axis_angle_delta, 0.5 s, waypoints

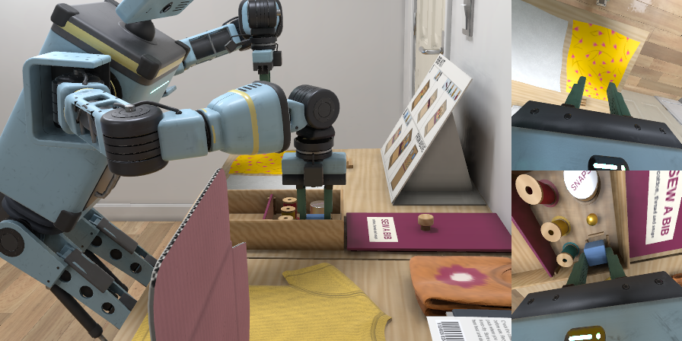R 551 -382 49, 0 0 -100, 100 -3 0, 33. L 420 148 182, 0 0 -100, 0 100 0, 40. Base. Camera 574 -1426 467, -12 95 -29, 99 11 -5

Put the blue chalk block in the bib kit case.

right position: 0.4 0.2 -0.5; rotation: -0.23 -0.92 0.31 0.1; gripper: 0.0
left position: 0.0 0.0 0.0; rotation: -0.56 0.59 0.59 0.1
base: 0.0 0.0 0.0
